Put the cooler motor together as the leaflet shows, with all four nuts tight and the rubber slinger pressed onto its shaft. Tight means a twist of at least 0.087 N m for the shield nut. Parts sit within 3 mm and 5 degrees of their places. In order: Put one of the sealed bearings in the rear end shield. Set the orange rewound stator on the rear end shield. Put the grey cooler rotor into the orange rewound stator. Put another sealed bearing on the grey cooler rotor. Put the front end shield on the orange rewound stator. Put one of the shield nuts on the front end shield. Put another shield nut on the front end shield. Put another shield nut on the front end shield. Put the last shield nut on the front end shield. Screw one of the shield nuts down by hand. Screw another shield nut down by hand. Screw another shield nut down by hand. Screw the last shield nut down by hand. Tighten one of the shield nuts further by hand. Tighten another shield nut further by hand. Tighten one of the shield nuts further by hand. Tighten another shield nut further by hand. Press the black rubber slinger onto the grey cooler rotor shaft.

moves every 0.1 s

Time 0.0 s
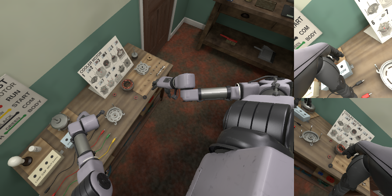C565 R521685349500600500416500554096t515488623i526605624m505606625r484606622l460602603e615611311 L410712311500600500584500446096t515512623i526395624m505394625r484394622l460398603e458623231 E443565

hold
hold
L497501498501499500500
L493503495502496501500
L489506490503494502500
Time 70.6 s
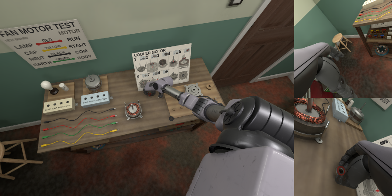C565 R506733368500600500405500530024t515524624i522564625m505563625r489540563l473537557e568644304 L423689164500600500591500458096t515512623i526395624m505394625r484394622l460398603e494608097 E443565

R500487501r500500497l500500498
Rl500500498
R500498500500501500500r500500497l500500498
hold
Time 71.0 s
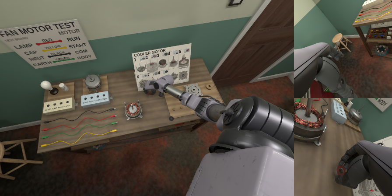C565 R506729368500600500405500531024t515524624i522564625m505563625r489540560l473537555e570644303 L423689164500600500591500458096t515512623i526395624m505394625r484394622l460398603e494608096 E443565

R499500500r500501497l500501498
hold
R496496496500498500500
R491487490500495500500t503517496r500501499l500501498
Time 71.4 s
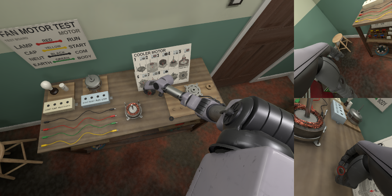C565 R505729368500600500405500530024t515524624i522564625m505563625r488541557l473538553e570644303 L423689164500600500591500458096t515512623i526395624m505394625r484394622l460398603e494608096 E443565

R484478483500493500500
R479472477500492500500
R476469473500492500500r500501499l500501499
R474467471499492500500
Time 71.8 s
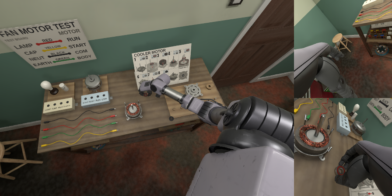C565 R497718359500600501402500519024t516524624i522564625m505563625r488542556l472539551e573646299 L423689164500600500591500458096t515512623i526395624m505394625r484394622l460398603e494608097 E443565

R473467471499493500500
R473468472499493500500
R472469470499492500500
R473471470499491500500
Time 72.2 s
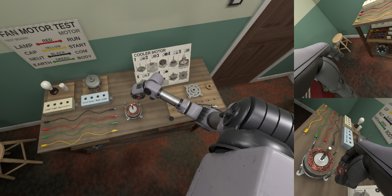C565 R485704346500600500400500508024t516524624i522564625m505563625r488542556l472540551e570648293 L423689164500600500591500458096t515512623i526395624m505394625r484394622l460398603e494608097 E443565

R475478474500491500500
R479489480500492500500
R486497486499494500500
hold
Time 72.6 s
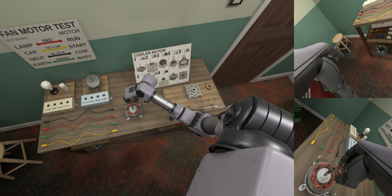C565 R477698338500600500400500498024t516524624i522564625m505563625r488542556l472540551e562651288 L423689164500600500591500458096t515512623i526395624m505394625r484394622l460398603e494608097 E443565

Rt501517496
R500501500
hold
R500501497
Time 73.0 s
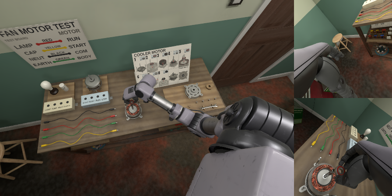C565 R476698337500600499400500496024t516524624i522564625m505563625r488542556l472540551e561651288 L423689164500600500591500458096t515512623i526395624m505394625r484394622l460398603e494608097 E443565

R500503491501500500500
R499505490
R499505494
R500505499
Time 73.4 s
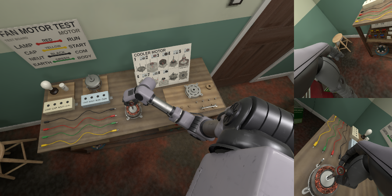C565 R476700334500600500400500496024t515524624i522564625m505563625r488542556l472540551e561652284 L423689164500600500591500458096t515512623i526395624m505394625r484394622l460398603e494608097 E443565

R500506501
R500506500
R500505500
R500504500
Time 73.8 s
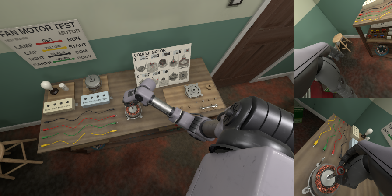C565 R476702334500600500400500496024t515524624i522564625m505563625r488542556l472540551e561652284 L423689164500600500591500458096t515512623i526395624m505394625r484394622l460398603e494608097 E443565

hold
hold
hold
R500503500
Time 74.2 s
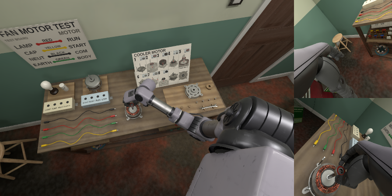C565 R476703334500600500400500496024t515524624i522564625m505563625r488542556l472540551e561652284 L423689164500600500591500458096t515512623i526395624m505394625r484394622l460398603e494608097 E443565

R500508500
R500515500
R500521500
R500522499
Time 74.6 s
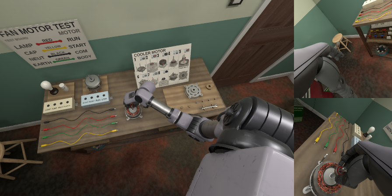C565 R476708334500600500400500496024t515524624i522564625m505563625r488542556l472540551e560652283 L423689164500600500591500458096t515512623i526395624m505394625r484394622l460398603e494608097 E443565

R500523499
R500522500
R500522500
R500516500
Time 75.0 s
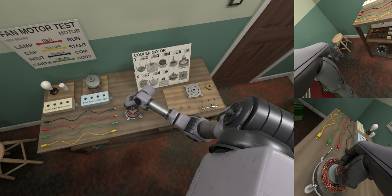C565 R476719334500600500400500496024t515524624i522564625m505563625r488542556l472540551e557652283 L423689164500600500591500458096t515512623i526395624m505394625r484394622l460398603e494608097 E443565

R500510500
R500505500
R500503500
hold
